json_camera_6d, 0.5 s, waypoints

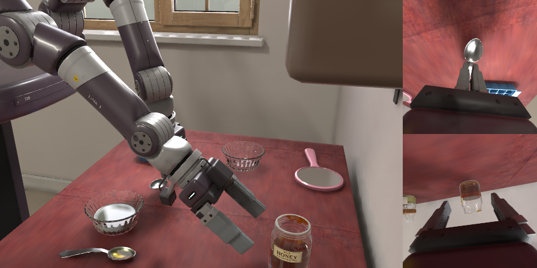R 81 152 621, 74 67 -2, 33 -34 88, 94. L -75 90 875, 10 86 50, -82 -22 53, 10. Camera 448, 0 -93 -37
{"right": {"position": [0.081, 0.152, 0.621], "rotation": [-0.586, 0.656, 0.476, 0.330, -0.343, 0.879], "gripper": 0.094}, "left": {"position": [-0.075, 0.090, 0.875], "rotation": [-0.562, 0.466, -0.683, -0.821, -0.216, 0.529], "gripper": 0.010}}

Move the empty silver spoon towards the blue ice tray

{"right": {"position": [0.081, 0.152, 0.622], "rotation": [-0.586, 0.656, 0.476, 0.330, -0.342, 0.880], "gripper": 0.094}, "left": {"position": [-0.079, 0.108, 0.881], "rotation": [-0.541, 0.467, -0.699, -0.836, -0.208, 0.508], "gripper": 0.000}}
